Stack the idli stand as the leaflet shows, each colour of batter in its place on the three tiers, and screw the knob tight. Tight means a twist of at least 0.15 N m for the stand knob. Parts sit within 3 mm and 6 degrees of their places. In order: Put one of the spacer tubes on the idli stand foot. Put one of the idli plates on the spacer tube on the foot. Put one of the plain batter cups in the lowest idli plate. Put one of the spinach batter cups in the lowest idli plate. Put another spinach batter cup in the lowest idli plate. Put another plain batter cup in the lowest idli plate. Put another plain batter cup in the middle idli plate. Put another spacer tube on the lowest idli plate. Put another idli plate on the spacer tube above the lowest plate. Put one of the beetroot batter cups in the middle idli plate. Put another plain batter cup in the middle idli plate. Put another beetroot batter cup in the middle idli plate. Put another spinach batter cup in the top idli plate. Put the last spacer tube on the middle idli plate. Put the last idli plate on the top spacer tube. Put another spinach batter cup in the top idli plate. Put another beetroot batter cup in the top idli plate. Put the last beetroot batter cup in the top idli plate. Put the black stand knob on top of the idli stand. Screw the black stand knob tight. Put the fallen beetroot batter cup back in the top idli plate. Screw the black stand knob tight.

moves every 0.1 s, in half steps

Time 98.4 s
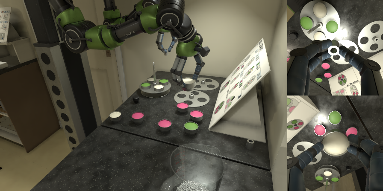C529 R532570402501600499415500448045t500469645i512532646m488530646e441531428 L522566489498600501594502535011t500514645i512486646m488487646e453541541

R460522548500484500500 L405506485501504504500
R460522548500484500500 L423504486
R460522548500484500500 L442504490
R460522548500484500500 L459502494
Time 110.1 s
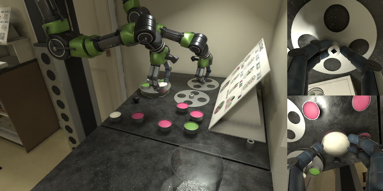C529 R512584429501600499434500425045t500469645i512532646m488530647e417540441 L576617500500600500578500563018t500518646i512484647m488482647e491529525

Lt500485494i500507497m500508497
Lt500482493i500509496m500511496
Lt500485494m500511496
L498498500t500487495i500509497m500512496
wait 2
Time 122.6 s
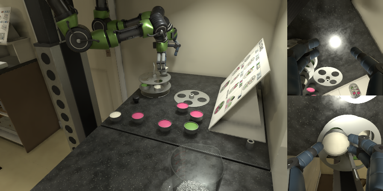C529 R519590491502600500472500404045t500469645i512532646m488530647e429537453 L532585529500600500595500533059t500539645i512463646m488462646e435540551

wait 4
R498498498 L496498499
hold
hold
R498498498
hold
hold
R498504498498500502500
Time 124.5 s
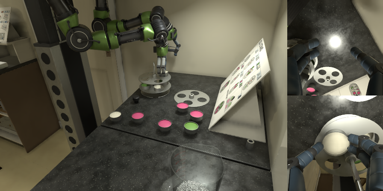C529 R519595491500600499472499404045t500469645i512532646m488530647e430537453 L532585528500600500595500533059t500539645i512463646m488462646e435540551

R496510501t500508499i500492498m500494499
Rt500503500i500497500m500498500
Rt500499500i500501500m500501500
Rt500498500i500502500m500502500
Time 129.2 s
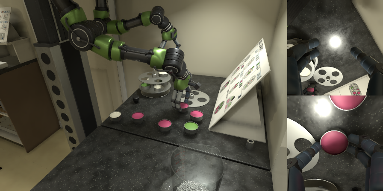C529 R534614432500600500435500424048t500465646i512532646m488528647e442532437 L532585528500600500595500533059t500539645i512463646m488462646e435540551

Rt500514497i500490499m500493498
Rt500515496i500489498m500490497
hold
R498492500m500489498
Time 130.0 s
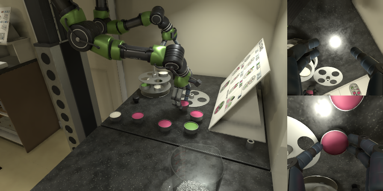C529 R535609432500600500435500424045t500468645i512531647m488528647e441533437 L532585528500600500595500533059t500539645i512463646m488462646e435540551

R487436508
R474432518500498500500
R455434528500496500500
R439438541500494500500
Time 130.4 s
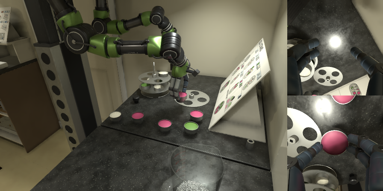C529 R531599435500600500435500424045t500468645i512531647m488528647e435535439 L532585528500600500595500533059t500539645i512463646m488462646e435540551

R425446553500494500500
R417452560500492500500
R415456560
R417458560500492502500
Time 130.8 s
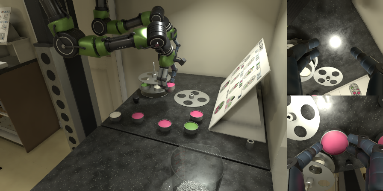C529 R519590444501600500438501421045t500468645i512531647m488528647e422539443 L532585528500600500595500533059t500539645i512463646m488462646e435540551

R418462562500492502500
R420466566500492502500
R423470569500492500500
R426476575500492500500
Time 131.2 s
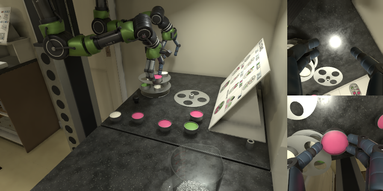C529 R506585454500600500442500419045t500468645i512531647m488528647e410541445 L532585528500600500595500533059t500539645i512463646m488462646e435540551

R428484577500490500500
R430492580502490502500
R435494584502490502500
R446496588502490502500
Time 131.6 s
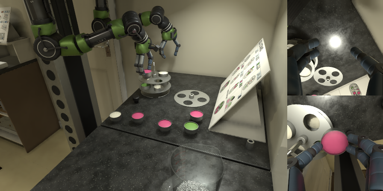C529 R495583467500600500446500416045t500468645i512531647m488528647e400541446 L532585528500600500595500533059t500539645i512463646m488462646e435540551

R461498594500490500500
R485500595500492500500
R511502591500492500500
R532504588502494500500
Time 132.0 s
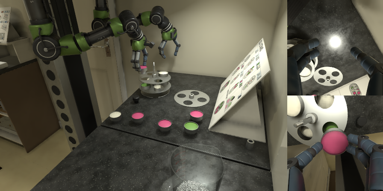C529 R491583483500600499451499413045t500468645i512531647m488528647e400541445 L532585528500600500595500533059t500539645i512463646m488462646e435540551

R546508583
R549512574502496500500
R543518561
R531524546
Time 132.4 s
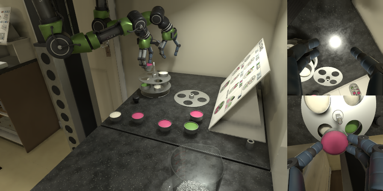C529 R499585495500600500453499412045t500468645i512531647m488528647e411541449 L532585528500600500595500533059t500539645i512463646m488462646e435540551

R516528530
R506524515
hold
hold
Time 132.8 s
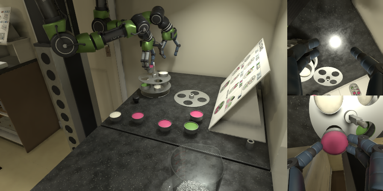C529 R501589499500600500453500412045t500468645i512531647m488528647e413541451 L532585528500600500595500533059t500539645i512463646m488462646e435540551

hold
hold
R500508500498500498500
R502514502
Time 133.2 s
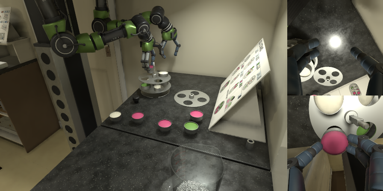C529 R502590499500600499453500412045t500468645i512531647m488528647e413541451 L532585528500600500595500533059t500539645i512463646m488462646e435540551

R502520502
R502520500498500498500
R500520500
R500518498
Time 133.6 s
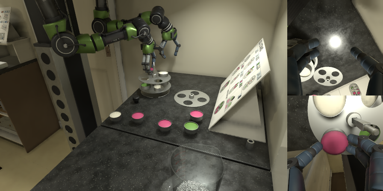C529 R502593499501600498453499412045t500468645i512531647m488528647e414541451 L532585528500600500595500533059t500539645i512463646m488462646e435540551

R498516498
R498514498
R496512499
R496512499t500510498i500491498m500493498
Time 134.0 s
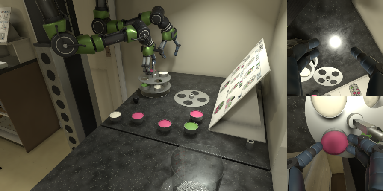C529 R502596499501600498453499412045t500468645i512531647m488528647e414541451 L532585528500600500595500533059t500539645i512463646m488462646e435540551

Rt500503500i500497500m500498500
Rt500499500i500501500m500501500
Rt500498500i500502500m500502500
Rt500497500i500504500m500504500
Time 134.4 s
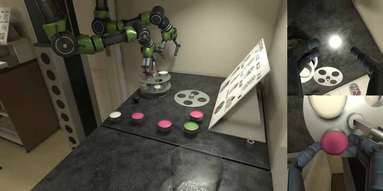C529 R502597499501600498453499412049t500465645i512532647m488530647e413541451 L532585528500600500595500533059t500539645i512463646m488462646e435540551

Rt500496500i500504500m500505500
Rt500494500i500506500m500509500
Rt500497500m500507500
Ri500503500
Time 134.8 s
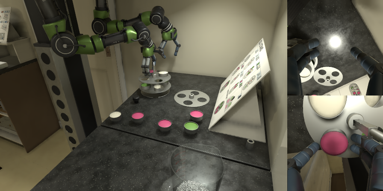C529 R502597499501600498453499412060t500460645i512538647m488537647e413541451 L532585528500600500595500533059t500539645i512463646m488462646e435540551

hold
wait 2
R498486498
R495474497
R488462487
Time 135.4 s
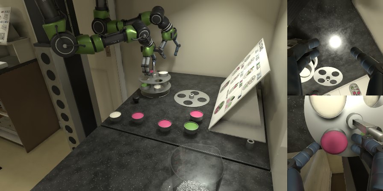C529 R502595499501600498453499412061t500460645i512538647m488538647e413541451 L532585528500600500595500533059t500539645i512463646m488462646e435540551

R478458475500498500500t500498500i500502500m500502500
R459466451
R442476427502498502500t500498500i500503500m500502500
R429486409502498502500i500502500
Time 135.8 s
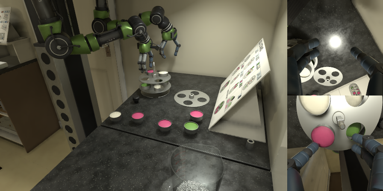C529 R497590492501600499454499411064t500459645i512540647m488540647e407541448 L532585528500600500595500533059t500539645i512463646m488462646e435540551

R427490397502498502500t500499500m500502500
R429498393t500499500
R431504392500498502500
R435510394
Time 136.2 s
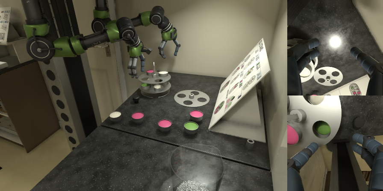C529 R485589475500600500455501411066t500458645i512541647m488541647e392541444 L532585528500600500595500533059t500539645i512463646m488462646e435540551

R441512393
R445514391498498500500
R447516390
R445520393
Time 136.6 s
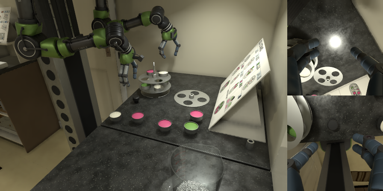C529 R476591457500600501456501410066t500458645i512541647m488541647e382539447 L532585528500600500595500533059t500539645i512463646m488462646e435540551

R447524396498498500500
R448526398
R448530398
R450536398
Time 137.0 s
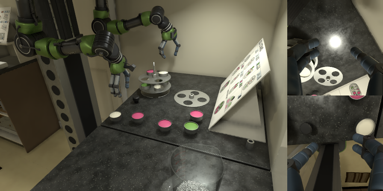C529 R467595440501600501456501410066t500458645i512541647m488541647e379538455 L532585528500600500595500533059t500539645i512463646m488462646e435540551

R452544404
R461554419
R471562437
R482562458
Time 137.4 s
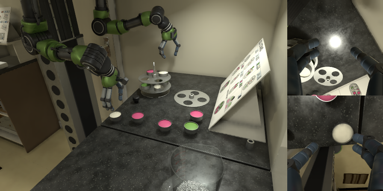C529 R461603426501600501456501410066t500458645i512541647m488541647e383539459 L532585528500600500595500533059t500539645i512463646m488462646e435540551

R489556477
R495546491
R498538498
R498524500
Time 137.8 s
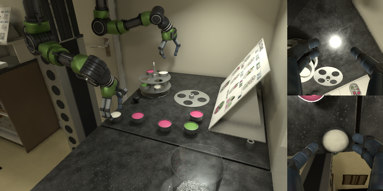C529 R460612423500600500456500410066t500458645i512541647m488541647e385539459 L532585528500600500595500533059t500539645i512463646m488462646e435540551

hold
hold
Rt500504500i500496500m500496500
Rt500505500i500495500m500495500
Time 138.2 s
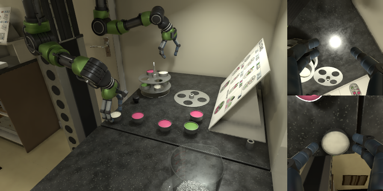C529 R460614423500600500456500410063t500459645i512539647m488540647e386539459 L532585528500600500595500533059t500539645i512463646m488462646e435540551

Rt500505500i500495500
Rt500505500i500495500m500495500
Rt500505500i500495500m500495500
Rt500505500i500495500m500495500
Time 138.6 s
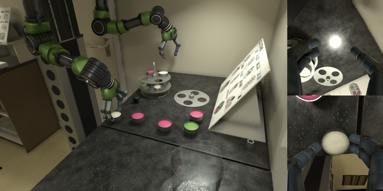C529 R460614423500600500456500410051t500466645i512534647m488534647e385539459 L532585528500600500595500533059t500539645i512463646m488462646e435540551

Rt500505500i500495500m500495500
Rt500505500i500495500m500495500
Rt500499500i500500499m500494500
Rt500501500i500499500m500499500
Rt500507499i500495499m500496499
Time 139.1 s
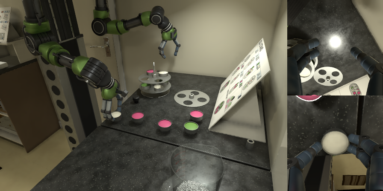C529 R460614423500600500456500410047t500467646i512532647m488530647e385539459 L532585528500600500595500533059t500539645i512463646m488462646e435540551

Rt500513497i500491499m500493498
Rt500515496i500489498m500490497
hold
Ri500488498m500489498
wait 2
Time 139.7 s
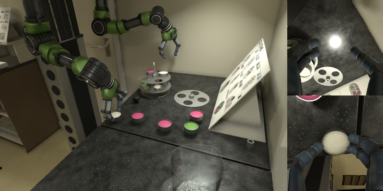C529 R460614423500600500456500410045t500469645i512532647m488530647e385539459 L532585528500600500595500533059t500539645i512463646m488462646e435540551

R500500502
hold
hold
hold
R498486500
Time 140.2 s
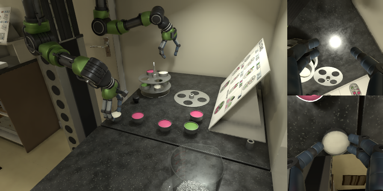C529 R460614423500600500456500410045t500469645i512532647m488530647e385539459 L532585528500600500595500533059t500539645i512463646m488462646e435540551

R498472500
R496456503
R496444503
R501434510500498500500
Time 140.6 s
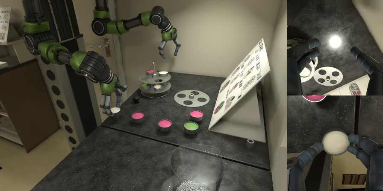C529 R460606423500600500456500410045t500469645i512532647m488530647e384539460 L532585528500600500595500533059t500539645i512463646m488462646e435540551

R507430519500496500500
R518434540500492500500
R529442561502488500500
R539450579502484500500
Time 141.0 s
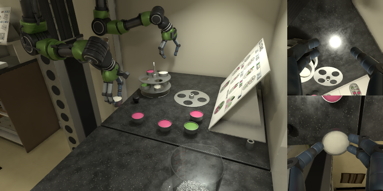C529 R463596430500600500461500408045t500469645i512532647m488530647e382539458 L532585528500600500595500533059t500539645i512463646m488462646e435540551

R545456591502482500500
R547456592500482500500
R549458592500482500500
R553462592502482498500
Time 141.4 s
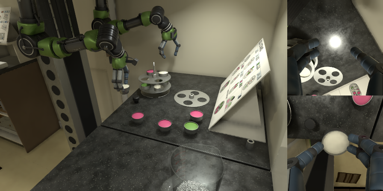C529 R471589445500600499471499404045t500469645i512532647m488530647e382539452 L532585528500600500595500533059t500539645i512463646m488462646e435540551

R555468591502480498500
R555476593502480500500
R553484594500480500500
R551490592500480498500
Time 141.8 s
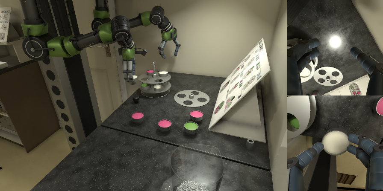C529 R480585460500600499482499402045t500469645i512532647m488530647e390541447 L532585528500600500595500533059t500539645i512463646m488462646e435540551

R550494588500480498500
R548498584500480498500
R546500585500480498500
R541506579502484498500
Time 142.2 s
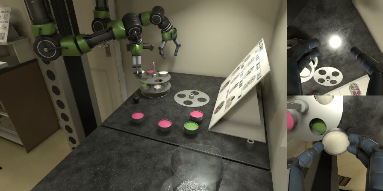C529 R488585474501600498493498400044t500469645i512532647m488530647e401541446 L532585528500600500595500533059t500539645i512463646m488462646e435540551

R538512569502486498500
R525520549
R514522528500494500500
R506516511
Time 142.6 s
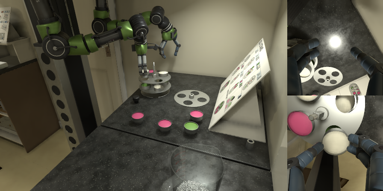C529 R493589482501600498498498400044t500469645i512532647m488530647e408541447 L532585528500600500595500533059t500539645i512463646m488462646e435540551

R501508504
hold
R498500500502500498500
hold
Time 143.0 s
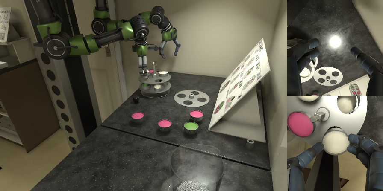C529 R493589482501600498498498400044t500469645i512532647m488530647e408541447 L532585528500600500595500533059t500539645i512463646m488462646e435540551

hold
hold
R498508502498500500500
R500516502
R501522504498500498500
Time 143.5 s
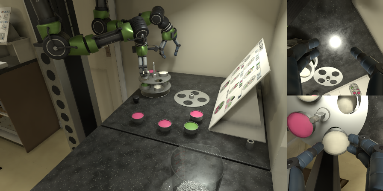C529 R493591482501600498498498400044t500469645i512532647m488530647e408541447 L532585528500600500595500533059t500539645i512463646m488462646e435540551

R500522502
R498522500
R498520500
R498516500
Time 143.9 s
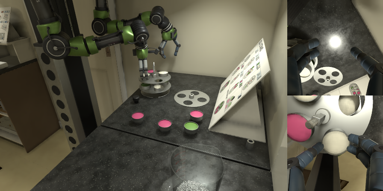C529 R494594483502600497498497400044t500469645i512532647m488530647e408541447 L532585528500600500595500533059t500539645i512463646m488462646e435540551

R498514500t500509498i500490498m500492498
Rt500503500i500497500m500497500
Rt500499500i500501500m500501500
Rt500498500i500502500m500502500
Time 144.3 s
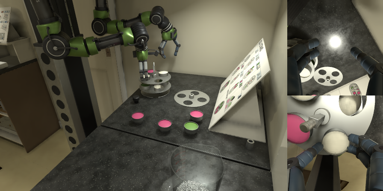C529 R494596483502600497498498400046t500468645i512533647m488531647e408541447 L532585528500600500595500533059t500539645i512463646m488462646e435540551

Rt500497500i500503500m500503500
Rt500496500i500504500m500504500
Rt500494500i500506500m500507500
Ri500503500
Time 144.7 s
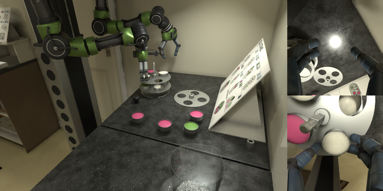C529 R494596483502600497498498400055t500464645i512537647m488535647e408541447 L532585528500600500595500533059t500539645i512463646m488462646e435540551

hold
hold
hold
hold
R498486500
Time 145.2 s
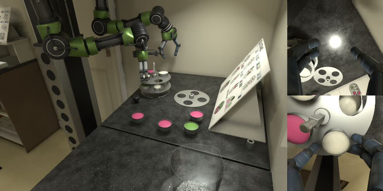C529 R494596483502600497498498400060t500461645i512538647m488539647e408541447 L532585528500600500595500533059t500539645i512463646m488462646e435540551

R498474500
R494460489500502500500
R490456473500508502500t500498501i500501500m500501500
R482464442502516502500
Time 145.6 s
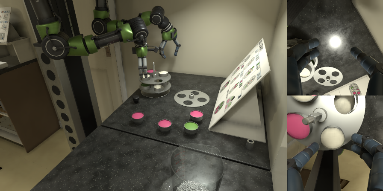C529 R493590480502600498496498400062t500460646i512539647m488539647e407541447 L532585528500600500595500533059t500539645i512463646m488462646e435540551

R476480414502522502500t500498500i500502500m500502500
R469492393502526502500
R466500386502528502500t500499500i500502500m500502500
R469506381502530502500t500499500
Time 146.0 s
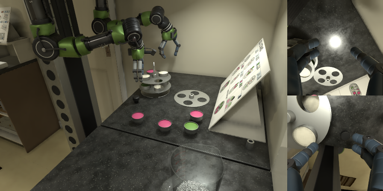C529 R489589463501600500481500402065t500458646i512540647m488541647e400541446 L532585528500600500595500533059t500539645i512463646m488462646e435540551

R473512381500532502500
R478520384500532500500
R480528388500532500500i500501500
R485538389498532500500
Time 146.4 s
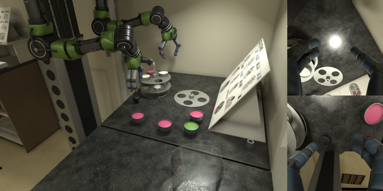C529 R485592444500600501464501407066t500458646i512541647m488541647e395541447 L532585528500600500595500533059t500539645i512463646m488462646e435540551

R488544387498532500500
R495548388498532500500
R497548391498532500500
R497554407498526500500
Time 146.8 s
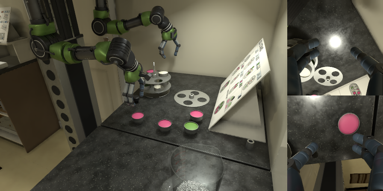C529 R485600426500600501447501415066t500458646i512541647m488541647e397541448 L532585528500600500595500533059t500539645i512463646m488462646e435540551

R496558430498520500500
R496558456498512500500
R497552478
R497546492
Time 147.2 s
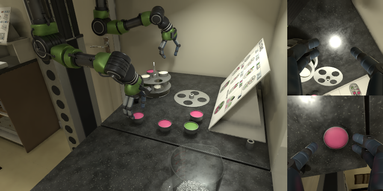C529 R484610418500600501442501419066t500458646i512541647m488541647e400541447 L532585528500600500595500533059t500539645i512463646m488462646e435540551

R500538500
R500524502
R500512502
hold
